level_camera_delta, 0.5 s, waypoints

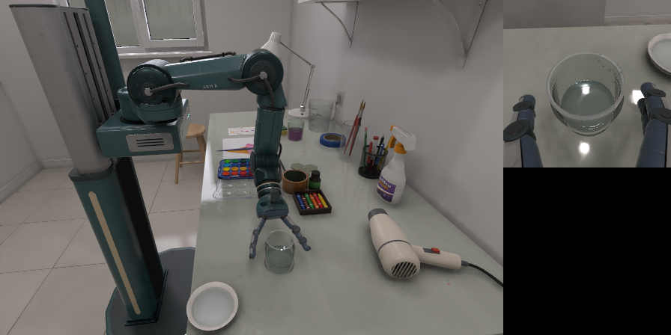R 53 450 423, 12 55 -83, -99 0 -14, 106, tips 0 -64 122, 10 62 123, -10 62 123. Camera 495, -1 49 87, 100 2 0

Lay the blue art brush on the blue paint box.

R494458563504505501475t500515500i500486500m500486500
